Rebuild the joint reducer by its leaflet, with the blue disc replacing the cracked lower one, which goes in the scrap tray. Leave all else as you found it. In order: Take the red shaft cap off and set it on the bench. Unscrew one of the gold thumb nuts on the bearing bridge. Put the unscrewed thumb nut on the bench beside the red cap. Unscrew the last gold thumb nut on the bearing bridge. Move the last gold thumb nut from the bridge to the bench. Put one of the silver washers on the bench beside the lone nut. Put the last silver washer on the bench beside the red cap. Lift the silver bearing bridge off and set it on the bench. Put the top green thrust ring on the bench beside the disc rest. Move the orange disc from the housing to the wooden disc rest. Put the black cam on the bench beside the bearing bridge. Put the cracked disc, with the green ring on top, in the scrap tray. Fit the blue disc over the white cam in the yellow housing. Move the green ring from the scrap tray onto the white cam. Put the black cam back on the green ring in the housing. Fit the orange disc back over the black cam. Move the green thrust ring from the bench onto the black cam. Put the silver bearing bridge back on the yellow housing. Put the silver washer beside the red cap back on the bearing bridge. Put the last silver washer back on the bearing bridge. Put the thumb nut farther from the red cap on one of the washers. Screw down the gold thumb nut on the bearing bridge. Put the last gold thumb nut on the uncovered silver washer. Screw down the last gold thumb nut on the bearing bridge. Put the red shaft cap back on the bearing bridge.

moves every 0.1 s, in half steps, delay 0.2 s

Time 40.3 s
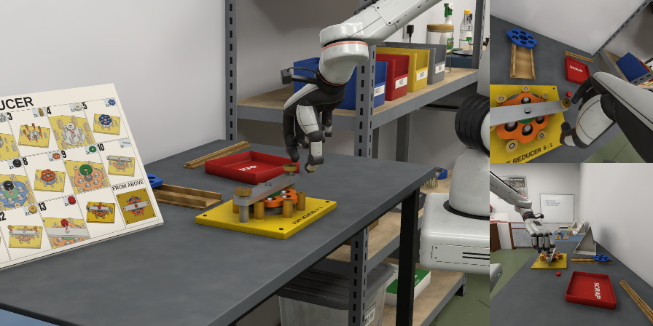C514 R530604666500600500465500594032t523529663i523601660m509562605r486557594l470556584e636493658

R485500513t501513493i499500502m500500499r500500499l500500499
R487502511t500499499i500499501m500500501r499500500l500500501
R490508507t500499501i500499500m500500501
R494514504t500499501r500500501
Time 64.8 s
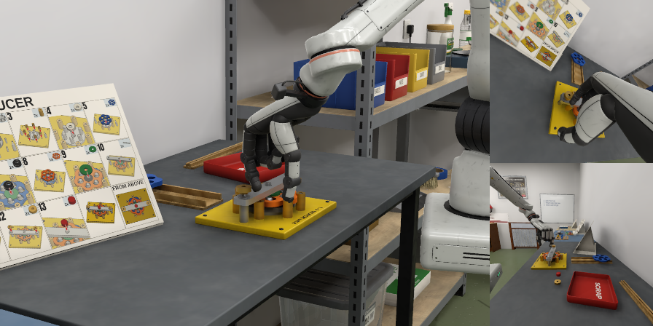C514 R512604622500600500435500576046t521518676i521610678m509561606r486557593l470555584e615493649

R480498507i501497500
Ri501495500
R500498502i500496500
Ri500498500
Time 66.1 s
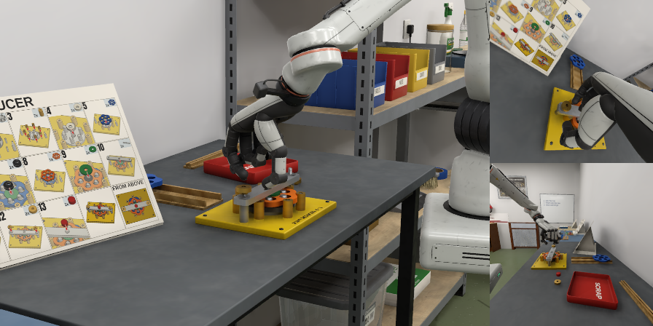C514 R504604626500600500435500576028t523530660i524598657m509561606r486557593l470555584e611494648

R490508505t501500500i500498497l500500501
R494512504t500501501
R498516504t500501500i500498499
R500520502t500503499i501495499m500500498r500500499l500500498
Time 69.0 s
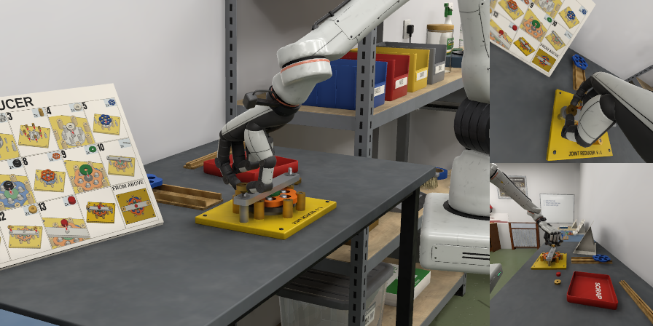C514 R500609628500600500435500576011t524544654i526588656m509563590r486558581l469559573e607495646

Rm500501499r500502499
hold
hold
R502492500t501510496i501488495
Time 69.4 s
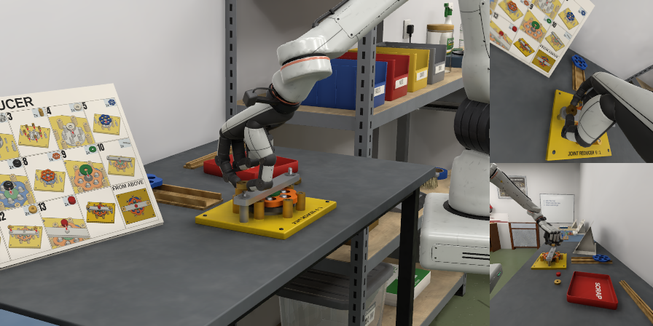C514 R500608628500600500435500576011t524544654i526588656m509564589r486561580l469559572e607495647

R502488500t501509496i501490495
R500482502t501508497i501491496
R500480500t501507497
R497476492i502492497
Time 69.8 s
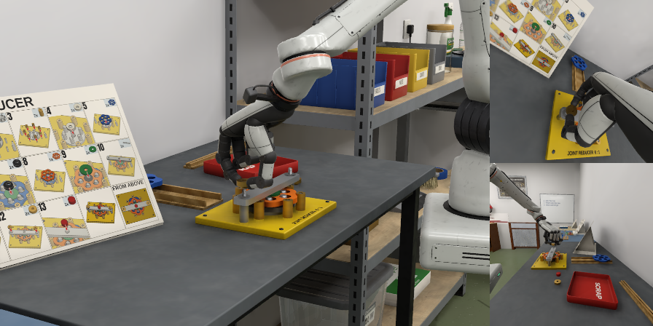C514 R500607627500600500435500576012t525544654i525588656m509564589r486561580l469559572e608495647

R494478478t500507498i501492497
R487500461i501493497
R482524445t500506498
R477540432
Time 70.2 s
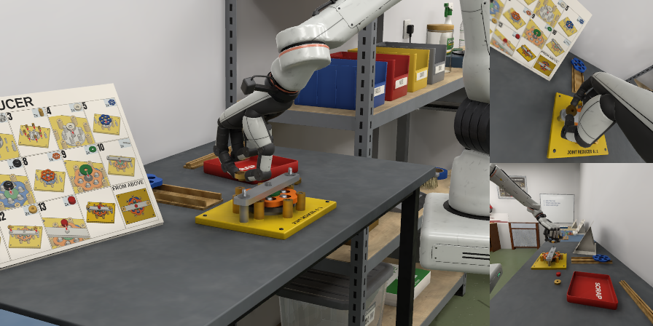C514 R499602624500600500435500576012t525543654i525588656m509564589r486561580l469559572e608495647

R474544424
R474544424
R475542430
R482544445
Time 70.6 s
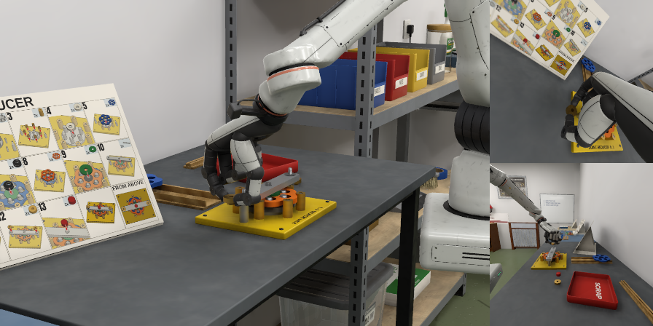C514 R493611609501600501435500576012t525543654i525588656m509564589r486561580l469559572e598499638

R489548465
R495548484
R500544498
R502532502
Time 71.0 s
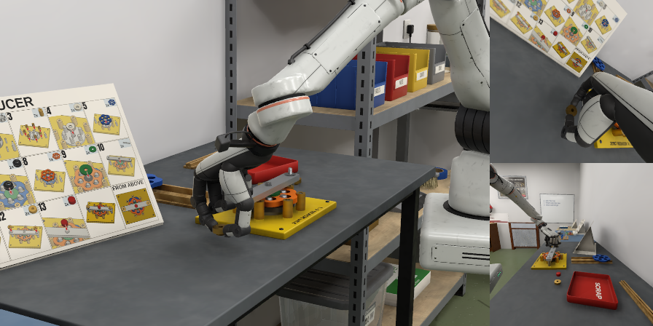C514 R490622598501600501435500576012t525543654i525588656m509564589r486561580l469559572e588505628

R502518502
R502506502
hold
hold
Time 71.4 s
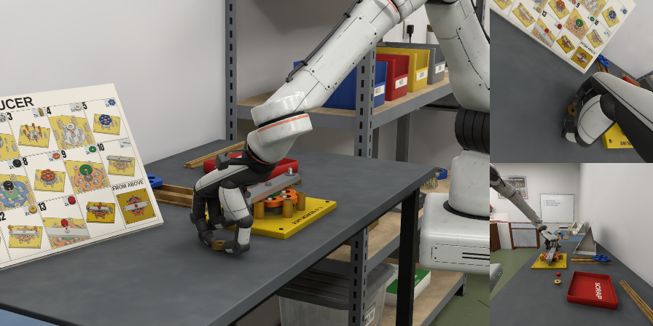C514 R489628598500600500435500576012t525543654i525588656m509564589r486561580l469559572e585507626

R502500502t500503499i500497499
R502498502t500501500i500499500
R502492502t500499500i500501500
R502488502t500498500i500501500
R500482502t500498500i500502500
R500478502t500497500i500502500
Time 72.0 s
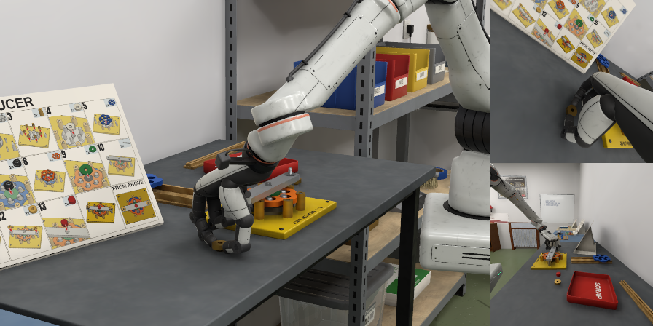C514 R489628598500600500435500576014t525542654i525590657m509564589r486561580l469559572e586507627

R502482502t499495500i499507500m500498506r500497504l501498504
R502488502m500497510r500496505l500498504
Rm500498511r500498509l501496505
Rm500500509r500499507l501499507
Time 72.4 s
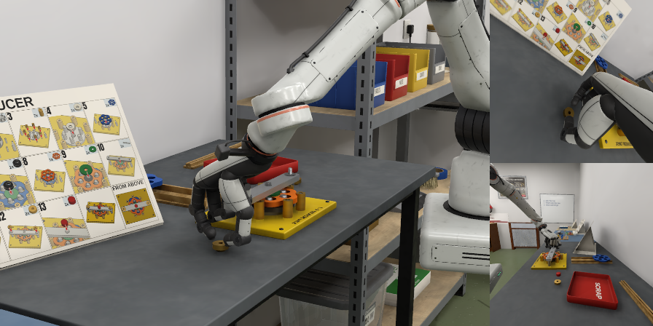C514 R489624598500600500435500576019t524538654i524593657m509563590r486560581l469558573e587506628

Rm500501506r500500506l501499505
Rl500501504
R502494502t500505501i500497500m500500502r500500503l500500503
R504478506t501506501i501495500
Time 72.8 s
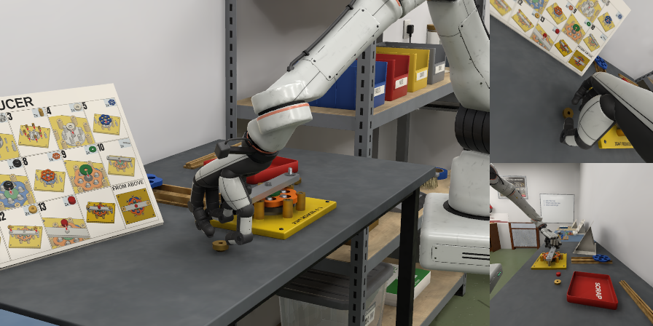C514 R489624598500600500435500576023t524535654i524597656m509562604r486557591l470556582e587506628

R507458514t501505500i501495500
R515446535500508500500i500495500
R522444557502514500500i500496500
R529442572502518502500t500501500
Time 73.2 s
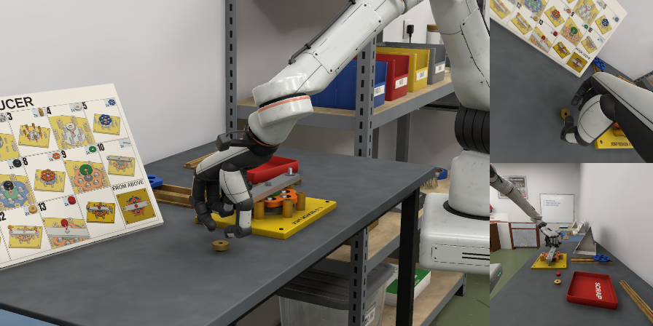C514 R490619599500600500435500576015t524541655i525593657m509562605r486557594l469555584e589504630

R534442578502520502500t500503500
R532446580502520500500t500499500i500498500
R530448578504520500500t500502499i501496499m500500498r500500498l501500498
R527458564504518500500t500500499i500499500m499500500r500499500l501500500
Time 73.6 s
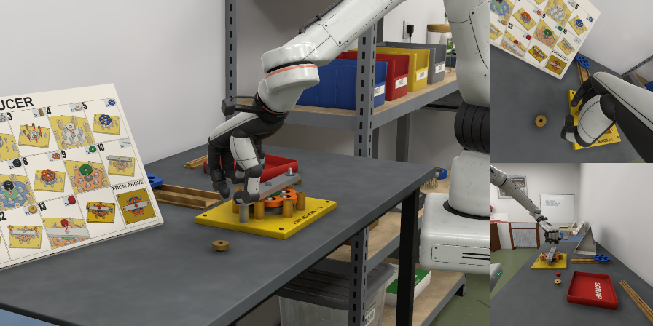C514 R496607613499600500445499583012t525543655i525589657m509562605r486557594l469555584e598499638

R520474549502514500500t500502500i500501500m500500501r500500501
R512502529502508498500t500501501
R505522514
R502522504
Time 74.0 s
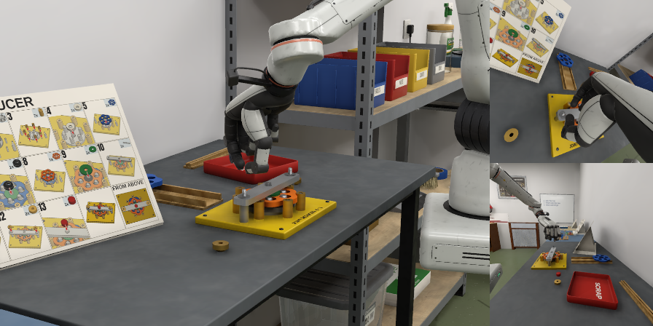C514 R501598627498600501456498590010t525544654i525588657m509561605r486557593l470555584e605495644

hold
hold
hold
hold
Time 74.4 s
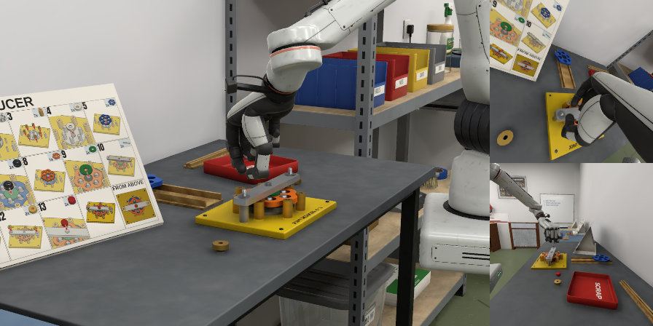C514 R502602628499600502457498590010t525544655i525589657m509562606r486557594l470555584e604496644

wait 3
R498512502
R496528500
R496538500
R498536500
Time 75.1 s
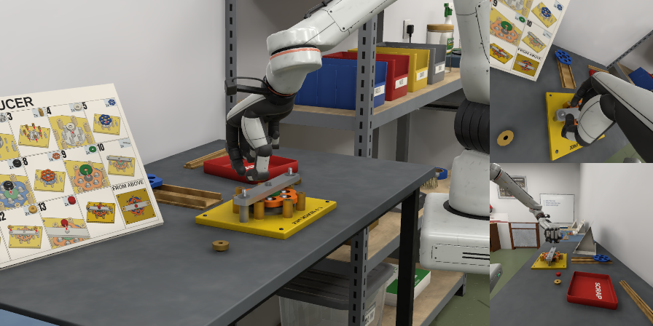C514 R501604628499600502457498590010t525544655i525589657m509562606r486557594l470555584e604496644

R500528502500500502500
R502520502
hold
hold
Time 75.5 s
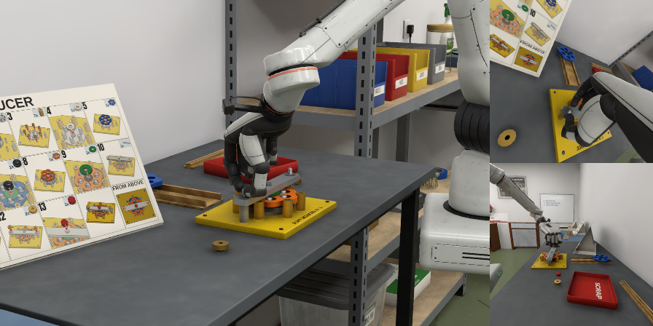C514 R500611628499600503457497590010t525544655i525589657m509562606r486557594l470555584e600497642

hold
hold
R500500502
R500502502
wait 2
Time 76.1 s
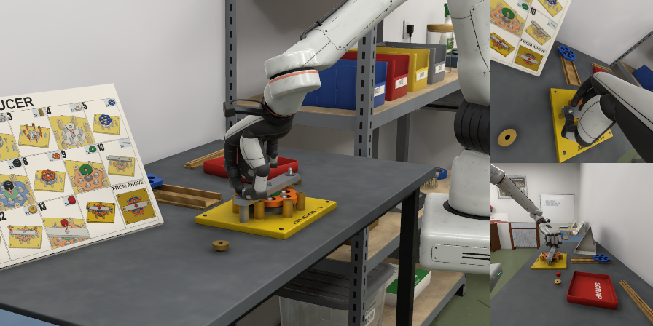C514 R500612628499600502457497590009t525544655i525589656m509562606r486557594l470555584e599498641

Rt500505500i500495500
hold
hold
Rt500499500i500499500
Rt500501499i500498499m500500498r500500498l500500499
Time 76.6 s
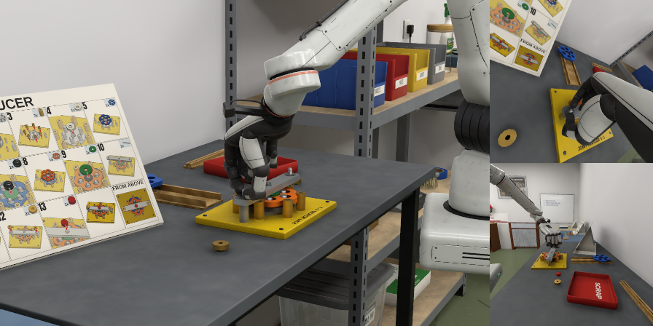C514 R500612628499600502457497590005t524548655i525586657m509562606r486557594l470555584e599498641

Rt501503498i501495498m500499495r500500496l500500496
Rt501505498i501495498r500500496l501500496
Rm500500495r500500496l501501496
Rt500506498i501494498m500500495r500500496l501501496
Rm500500495r500501496
Rm500500496r500501496l500501497
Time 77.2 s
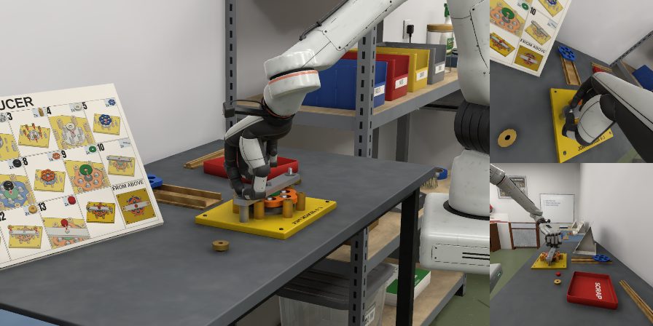C514 R500612628499600502457497590005t525547654i525585656m509561600r486557589l470556580e599498641

Rm500500496r500501496l500501497
Rm500500496r499501496l500501497
hold
R502498502m500502498r500501497l500501498
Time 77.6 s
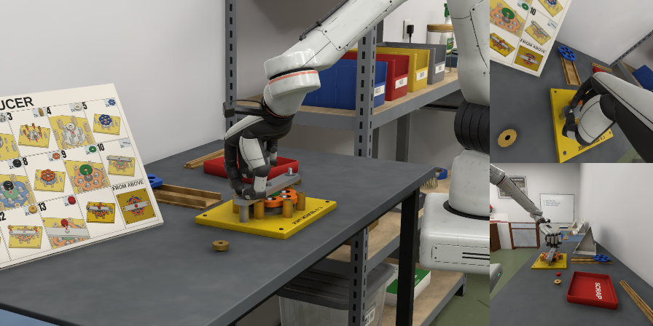C514 R500612628499600502457497590005t524547655i525585656m509561594r486558584l470557576e599498641

R502496502
R502494502t501506497m500502498r500502498l500501499
R500490502
R500486502
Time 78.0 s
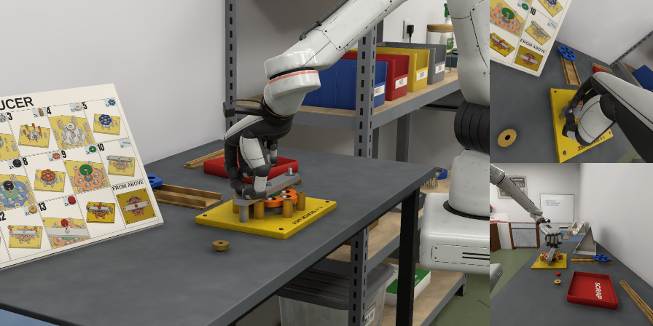C514 R500612628499600502457497590005t524547655i525585657m509563590r486559580l469559573e599498641

R502480502
R502476502
R502470496
R503468482
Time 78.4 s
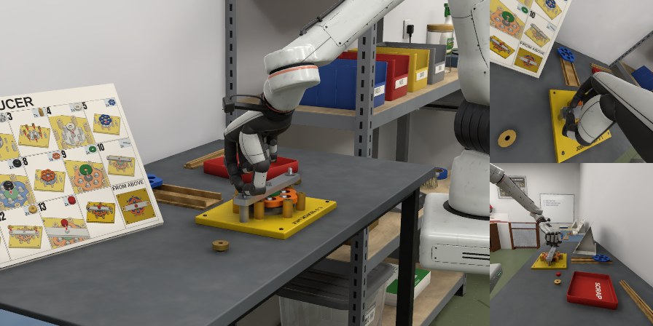C514 R500609628499600502457497590006t524547654i525585657m509564589r486560579l469559572e600497642

R505478462
R508500439498500498500
R509530427
R509556425498498498500
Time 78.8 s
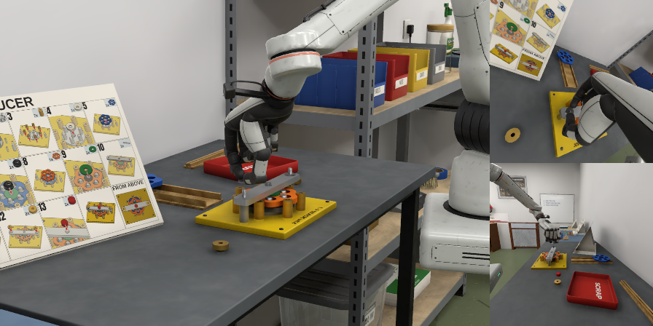C514 R501603623498600502457497590006t524547654i525585657m509564589r486560579l469559572e602497642

R507570431
R508572439
R507564453496500500500
R504556470
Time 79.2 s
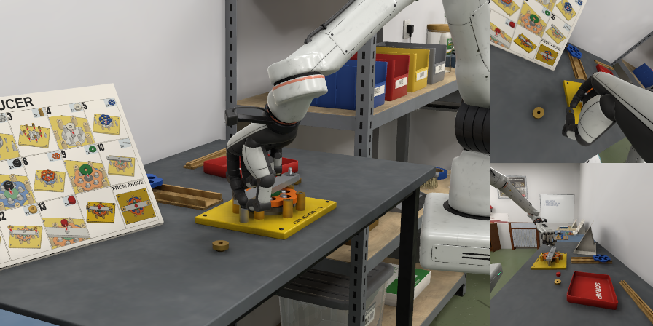C514 R502614607500600502456498590006t524547654i525585657m509564589r486560579l469559572e595501633

R501540486
R502526498
R502514502
hold
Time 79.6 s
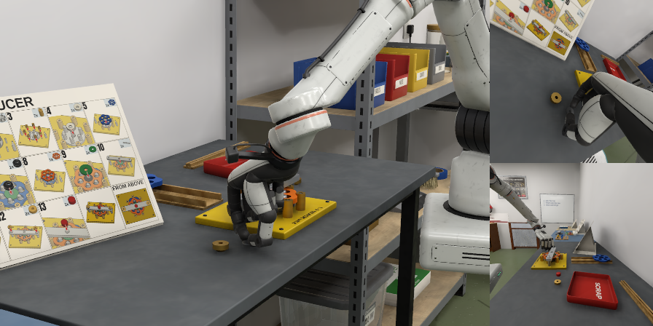C514 R503626600500600501457499590006t524547654i525585657m509564589r486560579l469559572e589506626

hold
Rt501503499i501497499
R502498502t500499500i500499500
Ri500501500
Rt500498500i500502500
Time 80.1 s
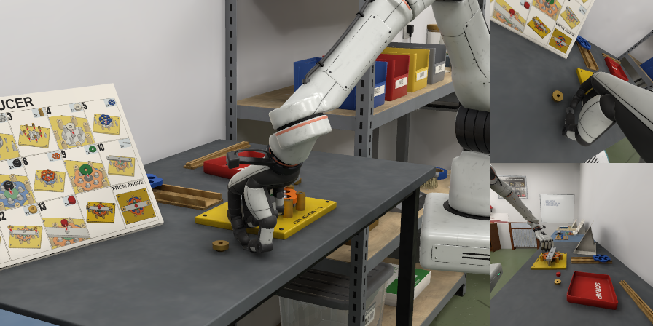C514 R503628600500600500456500590006t524547655i526585657m509564589r486560579l469559572e589506626

Rt500498500i500503500
hold
R500494502i499502500
R500478502
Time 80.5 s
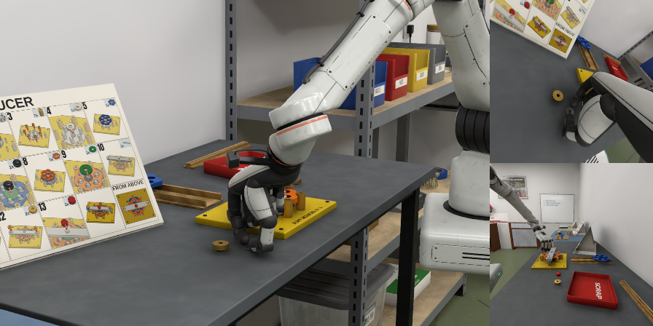C514 R503628600500600500456500590009t524545655i526587656m509564589r486560579l469559572e589506626

R502456504m500499505r500498503l500499502
R507436516m500498510r500497509l500499505
R510430529m500498511r500498508l500498504
R518434553m499500509l501498507
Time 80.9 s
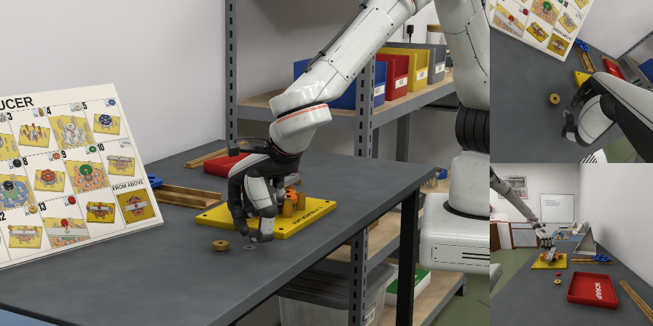C514 R503622600500600500456500590010t524544655i525588656m509563592r486559582l469559574e591505627

R526442574m500500503r500500503l501499504
R531452588502500500500m500500503r500500503l500501504
R531460594m500500503r500500503l500500502
R533472598r500500503l501500502
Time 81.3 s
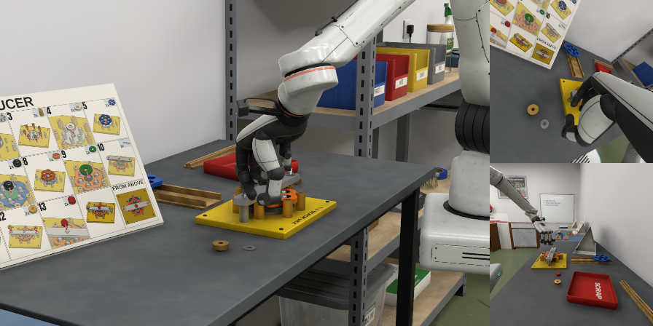C514 R507608613499600500456500590010t524544655i525589657m509561602r486557589l469557581e600498637

R533478600r500500503
R533484598l501499501
R533486600504502500500l500499501
R534486602l500499501
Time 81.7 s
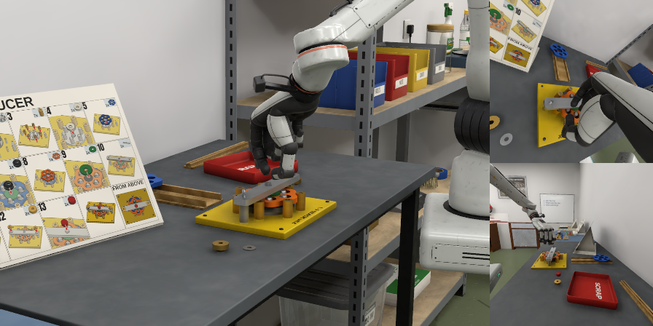C514 R514602634499600500456500590009t524544655i525589657m509561605r486557593l470557583e614493649

R533486600
R533486598504500502500
R531488594
R528492578
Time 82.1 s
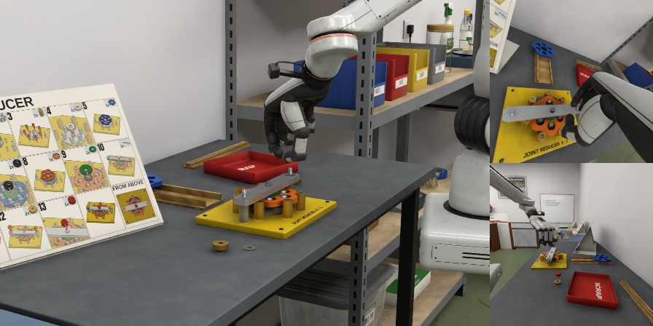C514 R521599655499600500456499590009t524544655i525589657m509561605r486557594l470556584e628493657

R520498557504502500500
R511514535
R503528516
R500524504
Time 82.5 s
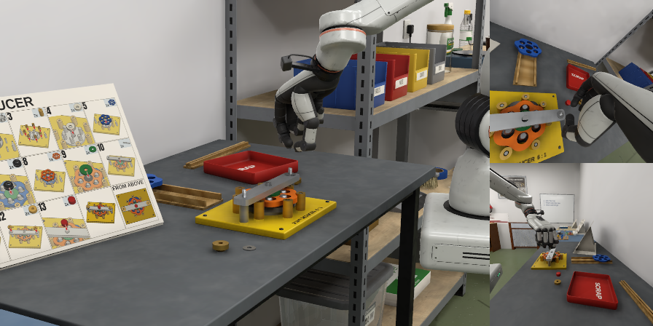C514 R526598670499600501456498590009t524544655i525589657m509561605r486557594l470556584e640494658

hold
hold
hold
hold
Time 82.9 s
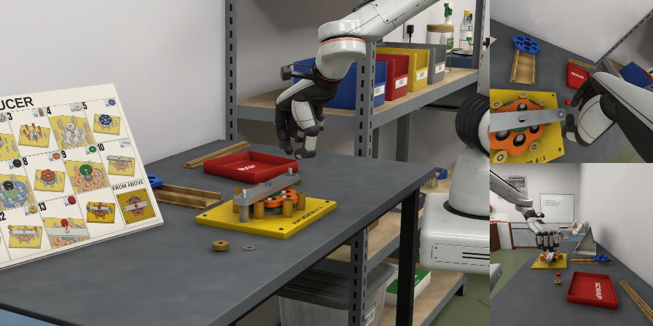C514 R527602671499600502456497590009t524544655i525589657m509561605r486557594l470556584e638493658

hold
hold
R502500502
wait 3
R496514498
R494528498
R494536498
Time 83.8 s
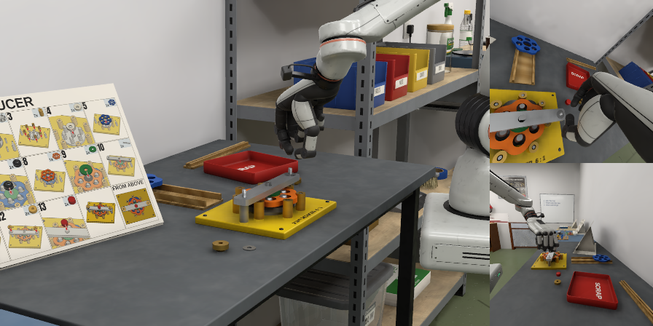C514 R527602671499600503457497590009t524544655i525589657m509561605r486557594l470556584e638493658

R496536498
R498530498
R500520500
R500510502
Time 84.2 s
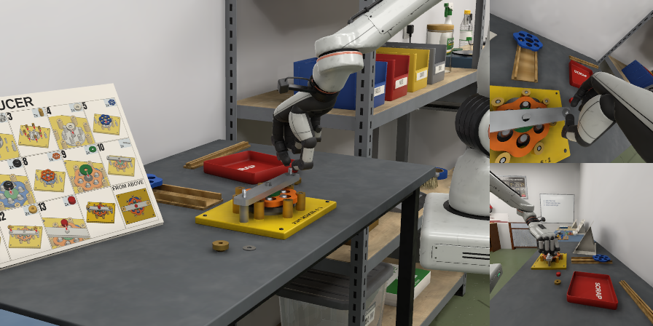C514 R525609671499600503456497590009t524544655i525589657m509561605r486557594l470556584e632493657

hold
hold
Rt500503500i500498500
Rt500505500i500496500
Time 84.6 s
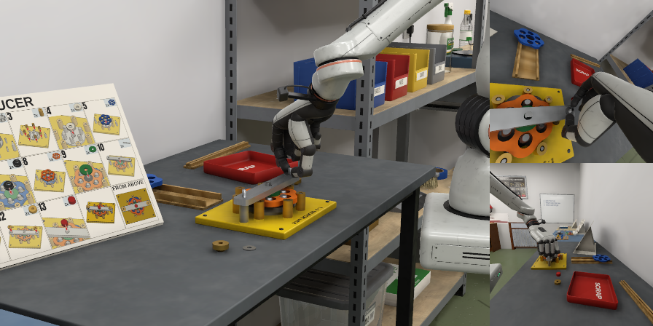C514 R525612671499600503457497590009t524544654i525588656m509561605r486557594l470556584e630493656

hold
Rt500499500i500496500
Rt500498500i500496501
Rt500500499i500499500
Rt501504499i501499499m500501498r500500497l501500498
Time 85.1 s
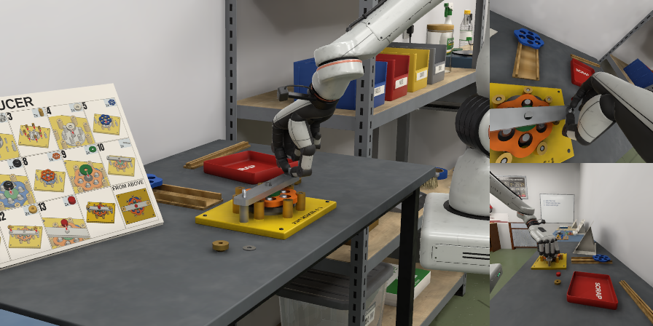C514 R525612671499600503456497590005t524547655i525585656m509561605r486557594l470556584e630493656

Rt501506498i501497498m500500495r500500496l501501496
Rt501506498r500500496
Rt501507498i500495498m500500495r500500496l501501496
Rm500500496r500500496l501501497
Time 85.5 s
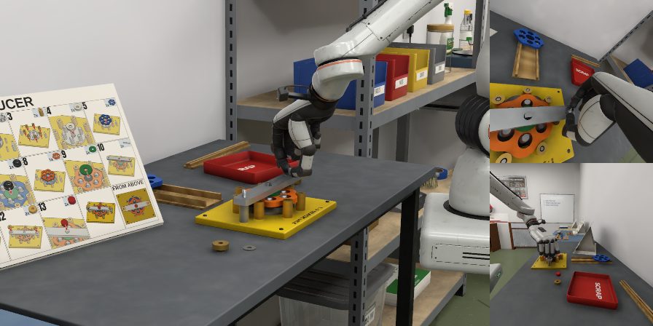C514 R525612671499600503457497590005t524547654i526584656m509562602r486557591l470556582e630493656

Rm500500496r500500496l500501497
Rt501506498m500500496r499501496l500501497
Rm500500496r499501496l500501497
Rm500500496r500501496l500501497
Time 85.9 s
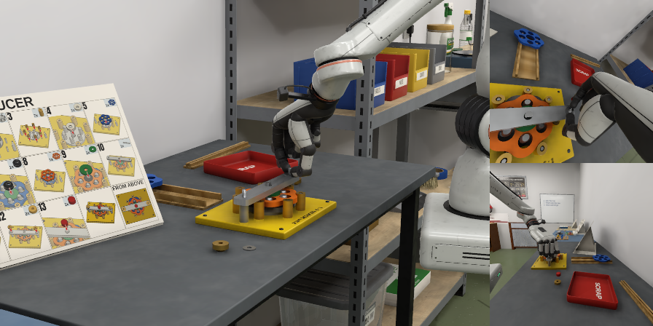C514 R525612671499600503456497590005t524547655i525584656m509562596r486557586l470557578e630493656

R500498502m500501496r500501497l500501497
R500496502
R500492502m500502498r499502498
R500488500
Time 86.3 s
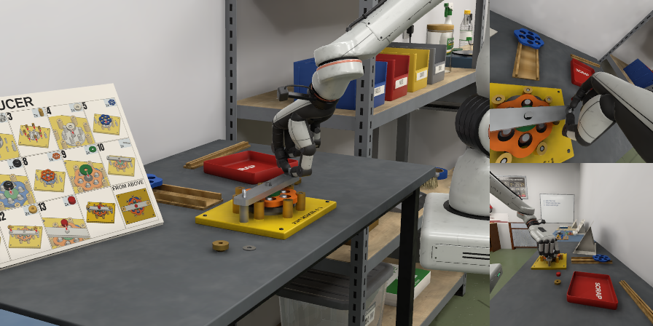C514 R525612671499600503456497590005t524547655i525584656m509562591r486558581l469559574e630493656

R500484500
R500478500
R502474504
R507470514498506500500
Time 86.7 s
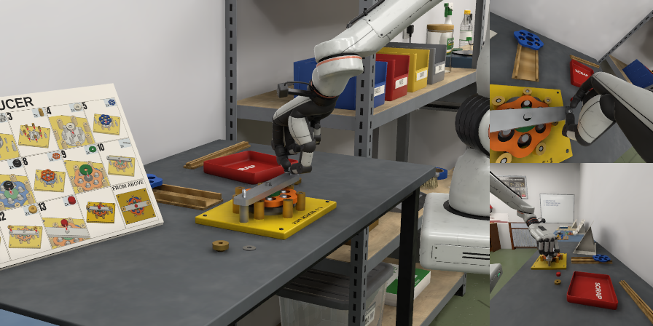C514 R525610671499600503457497590006t524547655i525584656m509564589r486560580l469559573e632493657

R514472525498512500500
R521492545500520498500
R529514562500528498500
R535540572498534498500
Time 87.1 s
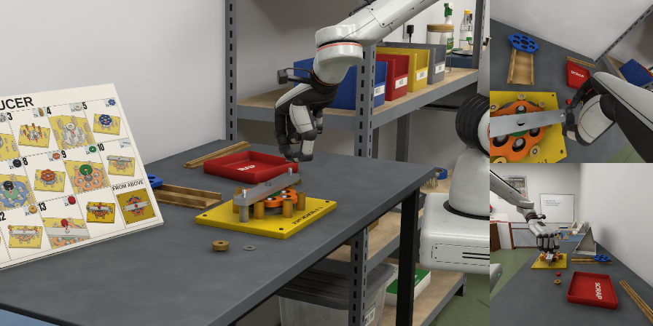C514 R526604673499600502460498592006t524547655i525584656m509564589r485560580l469559573e636493657

R538558575500536500500
R535570570500534500500
R530572560500528500500
R523564542502520500500
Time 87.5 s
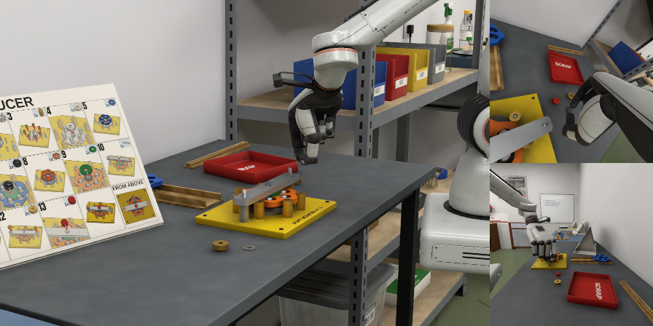C514 R533611688500600500483500598006t524547655i525584656m509564589r485560580l469559573e632493656

R514552525504512500500
R507538510
R504526504502502500500
R502512500
